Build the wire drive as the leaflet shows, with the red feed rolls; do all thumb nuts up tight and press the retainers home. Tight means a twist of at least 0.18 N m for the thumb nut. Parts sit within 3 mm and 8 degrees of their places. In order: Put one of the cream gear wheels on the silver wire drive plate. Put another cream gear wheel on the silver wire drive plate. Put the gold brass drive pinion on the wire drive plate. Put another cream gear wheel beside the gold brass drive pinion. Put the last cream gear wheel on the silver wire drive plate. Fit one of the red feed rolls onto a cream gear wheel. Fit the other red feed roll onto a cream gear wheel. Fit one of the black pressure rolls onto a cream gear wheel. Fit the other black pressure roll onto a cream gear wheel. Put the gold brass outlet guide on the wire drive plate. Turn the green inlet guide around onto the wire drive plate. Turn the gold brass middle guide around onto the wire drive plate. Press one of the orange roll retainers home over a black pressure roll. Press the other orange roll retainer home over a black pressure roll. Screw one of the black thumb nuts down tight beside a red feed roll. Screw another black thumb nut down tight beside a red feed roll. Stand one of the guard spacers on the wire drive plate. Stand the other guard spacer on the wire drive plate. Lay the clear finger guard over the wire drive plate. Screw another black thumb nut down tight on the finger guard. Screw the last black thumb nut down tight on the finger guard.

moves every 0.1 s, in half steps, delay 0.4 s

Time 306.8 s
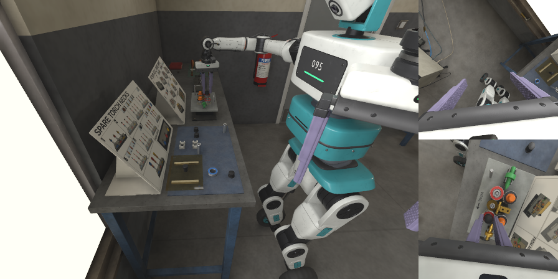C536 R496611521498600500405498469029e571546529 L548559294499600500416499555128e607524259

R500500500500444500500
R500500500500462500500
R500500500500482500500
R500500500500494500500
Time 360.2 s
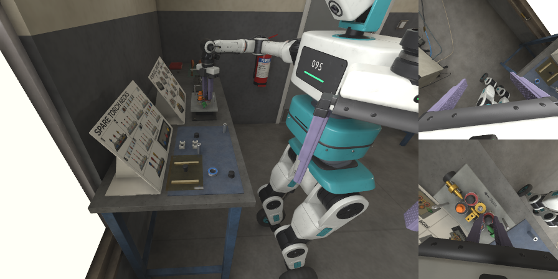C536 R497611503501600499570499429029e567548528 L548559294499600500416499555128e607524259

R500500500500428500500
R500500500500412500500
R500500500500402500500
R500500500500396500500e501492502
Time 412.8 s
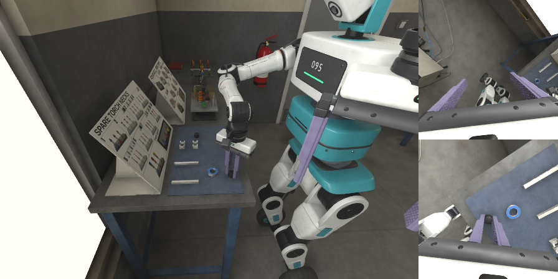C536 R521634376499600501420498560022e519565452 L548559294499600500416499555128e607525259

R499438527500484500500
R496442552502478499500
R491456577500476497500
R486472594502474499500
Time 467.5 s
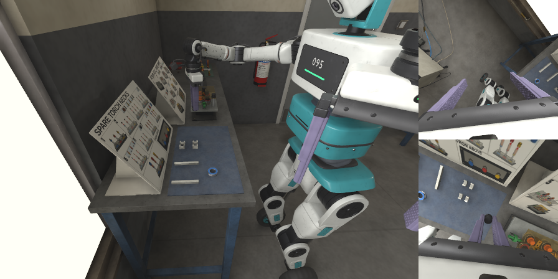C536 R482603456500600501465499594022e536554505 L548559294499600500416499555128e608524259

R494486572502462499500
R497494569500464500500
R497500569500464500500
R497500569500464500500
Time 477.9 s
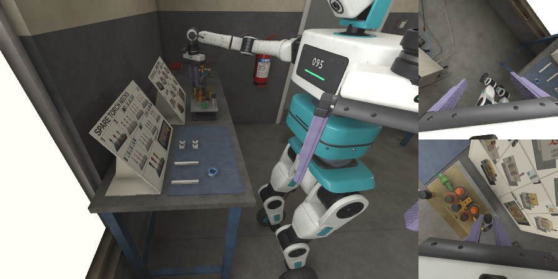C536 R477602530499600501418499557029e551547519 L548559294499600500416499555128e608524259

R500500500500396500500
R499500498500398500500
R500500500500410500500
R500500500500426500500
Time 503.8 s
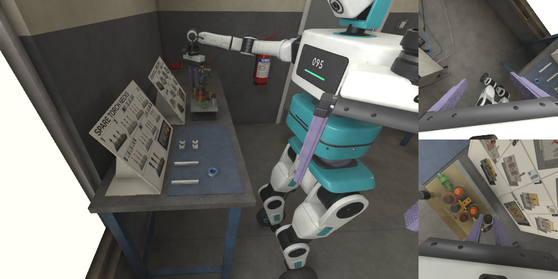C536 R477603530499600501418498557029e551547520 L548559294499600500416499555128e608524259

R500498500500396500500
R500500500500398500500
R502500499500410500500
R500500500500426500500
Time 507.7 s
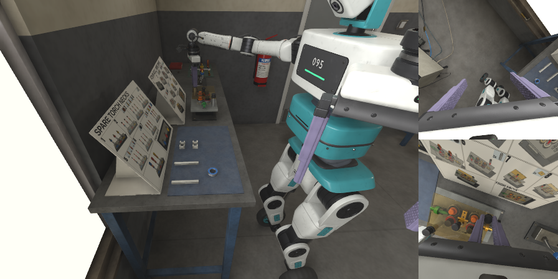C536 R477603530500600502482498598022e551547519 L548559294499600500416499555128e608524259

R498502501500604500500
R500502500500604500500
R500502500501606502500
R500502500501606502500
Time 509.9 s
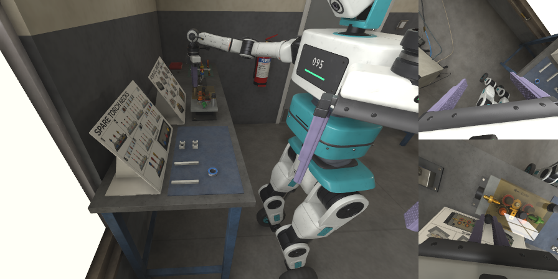C536 R477603530500600499531499405022e550550519 L548559294499600500416499555128e608524259

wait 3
R500494500
R500486500
R500476500
R502466499499500498505
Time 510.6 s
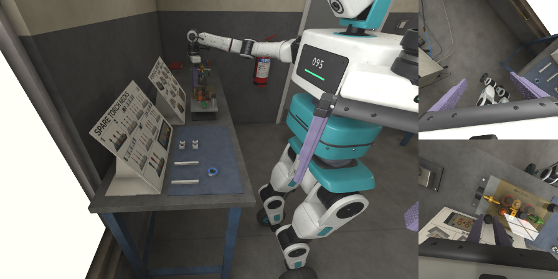C536 R477604530500600499531499405028e551550519 L548559294499600500416499555128e608524259

R504454499
R513448500500498500507
R531454500500496500500
R547464500500492500507
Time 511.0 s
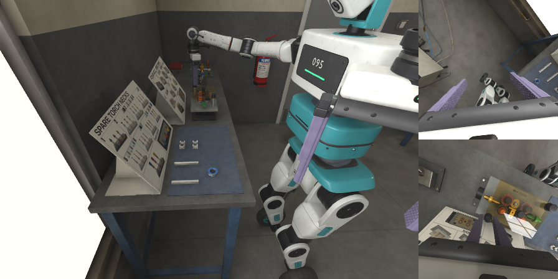C536 R477600530500600499531499405028e550549519 L548559294499600500416499555128e608524259

R562474501500490500500
R575480500500490500508
R587480502499488498500
R592478502499486498509
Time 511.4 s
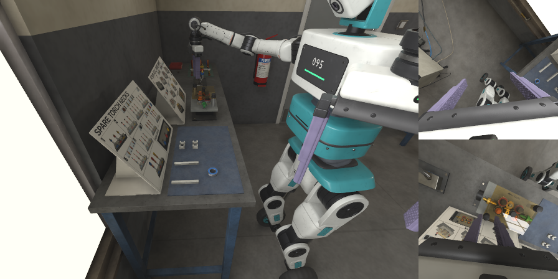C536 R482590530500600499533499406042e552546520 L548559294499600500416499555128e608524259

R591478501499486498500
R588480500499486498506
R579482502497486500500
R569482503497488500504e568474504
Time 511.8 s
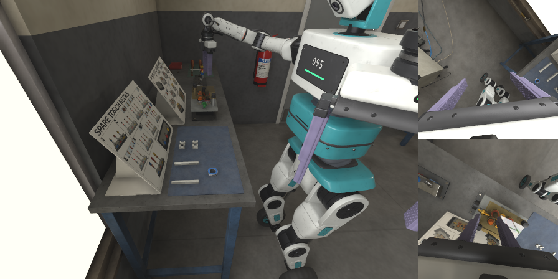C536 R499585531500600500541500409059e568543528 L548559294499600500416499555128e608524259

R555486501497492497500
R541490500499494498500
R526494500499496498500
R516496500
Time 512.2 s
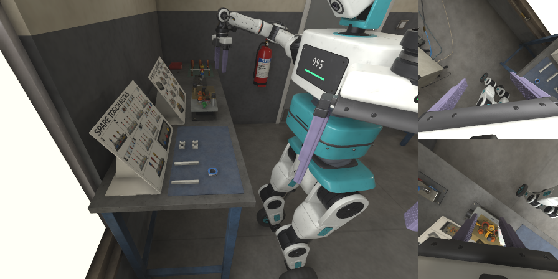C536 R517580531500600500550500414069e588533532 L548559294499600500416499555128e608524259

R507498499
R503500500500498500504
R500500500
hold
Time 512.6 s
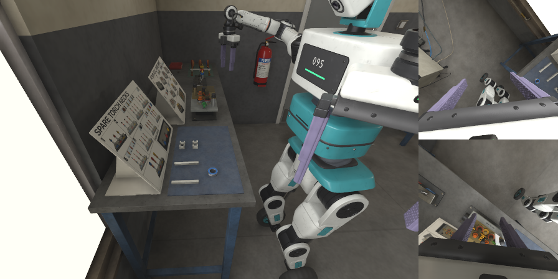C536 R525578531500600499554499416069e597531532 L548559294499600500416499555128e608524259

hold
R500500500500502500504
R500500500500502500497
R500500500500500500500
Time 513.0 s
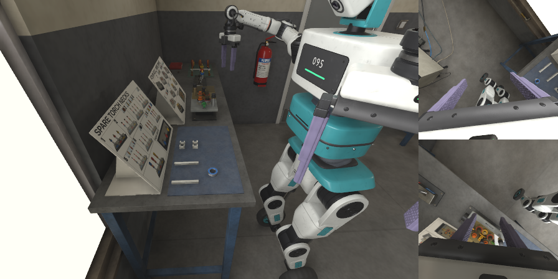C536 R525578531500600499555499416069e598531532 L548559294499600500416499555128e608524259

hold
R500500500500500500507
hold
hold
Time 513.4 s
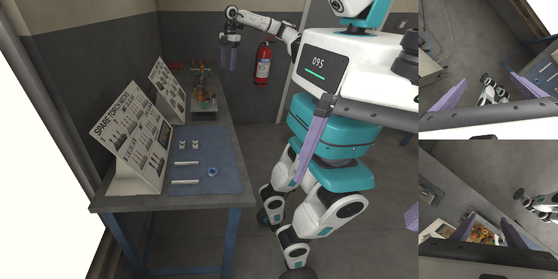C536 R525578531500600499554499416073e598531532 L548559294499600500416499555128e608524259

hold
hold
hold
hold
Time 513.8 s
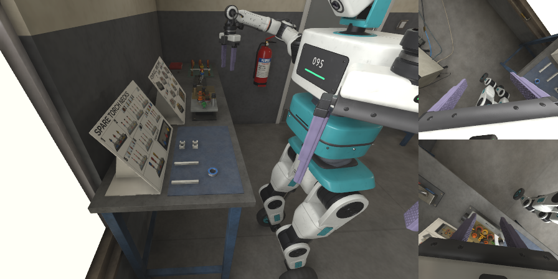C536 R525578531500600499554499416070e598531532 L548559294499600500416499555128e608523259

hold
hold
hold
hold
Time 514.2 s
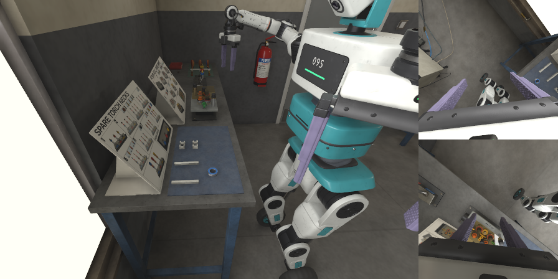C536 R525578531500600499554499416070e598531532 L548559294499600500416499555128e608523259

done
